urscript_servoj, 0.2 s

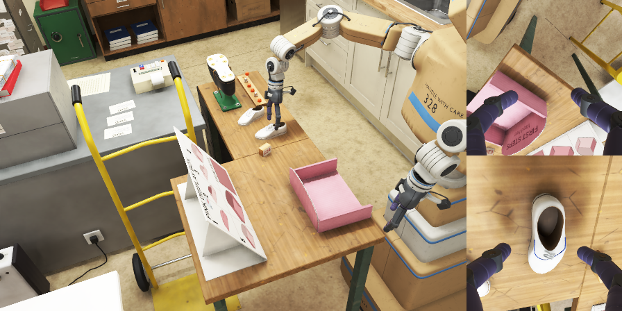R joints 107 55 -123 72 -59 20 25, 470 -468 55, 18 16 -97, 7 98 18, 75, tips 0 -46 146, 0 46 147. L joints 130 34 -119 116 -57 16 36, 405 197 177, 18 -18 -97, 73 69 1, 60, tips 0 39 146, 0 -38 147. Torso joints 456. Base. Camera 930 716 1026, -17 -73 -67, -94 31 -10
servoj([1.8679, 0.9660, -2.1491, 1.2556, -1.0368, 0.3488, 0.4387]) # right
rq_move(102) # right
set_thumb([0.000, -0.046, 0.146]) # right
set_index([0.000, 0.046, 0.147]) # right
servoj([2.2726, 0.5928, -2.0856, 2.0303, -1.0019, 0.2792, 0.6349]) # left
rq_move(134) # left
set_thumb([0.000, 0.039, 0.146]) # left
set_index([0.000, -0.038, 0.147]) # left
set_torso([0.456])
set_base([0.000, 0.000, 0.0000])

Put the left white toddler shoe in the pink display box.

servoj([1.8065, 0.9491, -2.1392, 1.2352, -0.9865, 0.3350, 0.4476]) # right
rq_move(129) # right
set_thumb([0.000, -0.038, 0.146]) # right
set_index([0.000, 0.037, 0.147]) # right
servoj([2.2727, 0.5931, -2.0855, 2.0312, -1.0017, 0.2789, 0.6355]) # left
rq_move(133) # left
set_base([0.000, 0.000, -0.0004])
